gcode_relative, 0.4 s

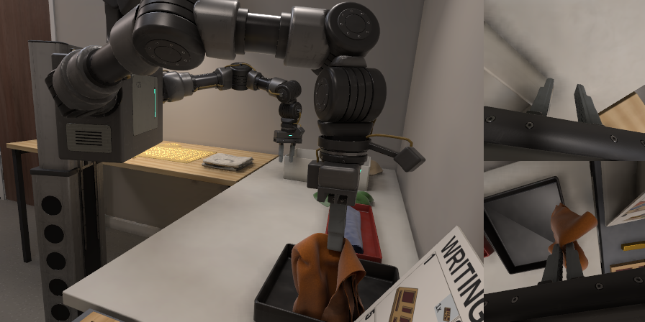R 600 -529 953, 4 0 -100, -33 -94 -1, 7. L 603 370 881, -1 0 -100, -96 -27 1, 34. Base. Camera 475 -973 1161, -4 98 -22, 100 5 5

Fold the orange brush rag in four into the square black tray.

T1 G91 G1 X3.5 Y10.5 Z-16.2 A-2.5 B0.8 C-0.1 S4.9
